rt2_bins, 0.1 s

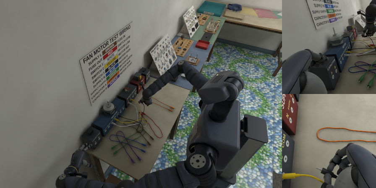R 544 -335 61, 55 10 -83, -46 -79 -41, 1, tips 19 35 106, 19 55 108, 7 46 63, -10 43 56, -22 42 51. L 637 244 153, -16 -58 -80, -44 76 -47, 96, tips 15 12 123, 21 -106 124, 4 -106 125, -13 -107 122, -28 -104 102. Camera 187 613 1166, 25 -66 -70, -93 -37 1

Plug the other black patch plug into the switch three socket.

0 135 122 126 129 127 141 255 128 129 128 128 128 128 128 128 128 128 128 128 128 128 128 128 128 128 128 128 128 0 128 128 128 128 128 128 128 128 128 128 128 128 128 128 128
